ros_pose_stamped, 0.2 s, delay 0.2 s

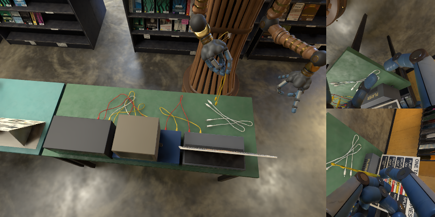R 549 -107 1204, 55 59 -59, 84 -39 38, 0, tips 0 17 153, 11 0 177, 0 -24 111, -10 1 176. L 512 328 956, 26 -18 -95, 5 98 -17, 26, tips 0 22 163, 146 0 157, 0 -23 163, -144 0 159. Base. Camera 1171 -346 2061, -41 -7 -91, -10 99 -3
right_pose: {position: {x: 0.5488, y: -0.1072, z: 1.2035}, orientation: {x: -0.704, y: -0.548, z: -0.446, w: 0.074}}
right_gripper: {position: 0.0000}
right_thumb: {thumb_x: 0.0000, thumb_y: 0.0166, thumb_z: 0.1534}
right_index: {index_x: 0.0107, index_y: -0.0003, index_z: 0.1771}
right_middle: {middle_x: -0.0001, middle_y: -0.0245, middle_z: 0.1111}
right_ring: {ring_x: -0.0101, ring_y: 0.0006, ring_z: 0.1764}
left_pose: {position: {x: 0.5123, y: 0.3276, z: 0.9559}, orientation: {x: 0.012, y: 0.987, z: -0.087, w: 0.132}}
left_gripper: {position: 0.0259}
left_thumb: {thumb_x: 0.0000, thumb_y: 0.0224, thumb_z: 0.1626}
left_index: {index_x: 0.1463, index_y: 0.0002, index_z: 0.1569}
left_middle: {middle_x: 0.0001, middle_y: -0.0231, middle_z: 0.1630}
left_ring: {ring_x: -0.1441, ring_y: -0.0002, ring_z: 0.1593}
base: {forward: 0.0000, left: 0.0000, turn_left: 0.000}

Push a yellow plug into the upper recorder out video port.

right_pose: {position: {x: 0.5488, y: -0.1072, z: 1.2036}, orientation: {x: -0.704, y: -0.548, z: -0.446, w: 0.074}}
right_thumb: {thumb_x: 0.0000, thumb_y: 0.0189, thumb_z: 0.1523}
right_index: {index_x: 0.0001, index_y: -0.0003, index_z: 0.1711}
right_middle: {middle_x: -0.0001, middle_y: -0.0257, middle_z: 0.1131}
right_ring: {ring_x: 0.0038, ring_y: 0.0006, ring_z: 0.1676}
left_pose: {position: {x: 0.5123, y: 0.3277, z: 0.9559}, orientation: {x: 0.012, y: 0.987, z: -0.088, w: 0.132}}
left_gripper: {position: 0.0263}
left_thumb: {thumb_x: 0.0000, thumb_y: 0.0224, thumb_z: 0.1627}
left_index: {index_x: 0.1472, index_y: 0.0002, index_z: 0.1566}
left_middle: {middle_x: 0.0000, middle_y: -0.0232, middle_z: 0.1630}
left_ring: {ring_x: -0.1467, ring_y: -0.0002, ring_z: 0.1568}
base: {forward: 0.0001, left: -0.0001, turn_left: 0.000}
